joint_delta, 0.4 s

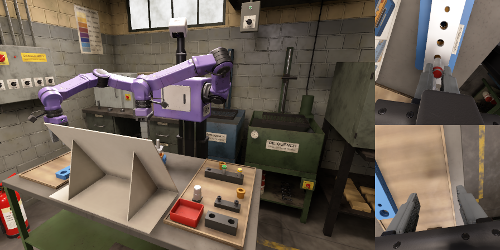R joints 114 40 49 64 90 93 -18, 618 -358 101, -1 0 -100, 8 -100 0, 63. L joints 129 19 56 97 -30 -84 17, 479 47 154, 1 0 -100, -93 -38 -1, 18. Torso joints 779. Base. Camera 1122 577 453, -85 -43 -30, -45 89 -1

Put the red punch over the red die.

L471493480513452552495483 B500500500
